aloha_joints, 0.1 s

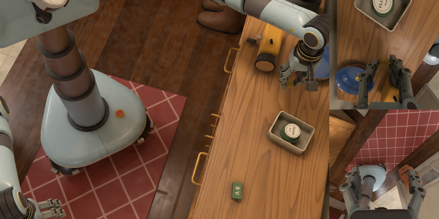R joints 30 0 87 0 -116 0, 512 -241 822, -2 0 -100, 0 -100 0, 104. L joints 36 44 72 -140 108 -43, 495 559 902, 3 -3 -100, -50 -87 1, 27. Torso joints 432. Camera 787 -3 1847, -37 19 -91, 46 89 0
[0.624, 0.760, 1.252, -2.447, 1.884, -0.744, 0.26, 0.520, 0.000, 1.517, 0.000, -2.016, 0.000, 1.00, 0.432]

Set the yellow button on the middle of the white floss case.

[0.784, 0.650, 1.118, -2.568, 1.880, -0.777, 0.24, 0.521, 0.001, 1.515, 0.001, -2.016, 0.000, 1.00, 0.432]
